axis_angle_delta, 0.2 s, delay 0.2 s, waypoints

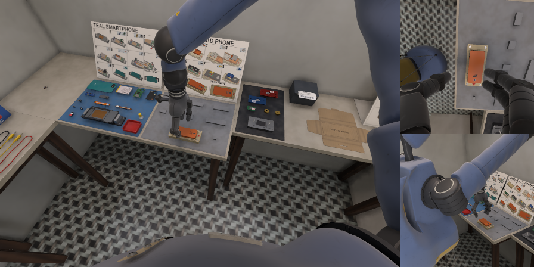R 619 41 917, 0 0 -100, 95 -30 0, 70, tips 0 -47 175, 15 45 177, -15 46 177. Base. Head -4 54. Camera 130 -8 1535, 58 -4 -81, -6 -100 0

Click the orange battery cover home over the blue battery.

done
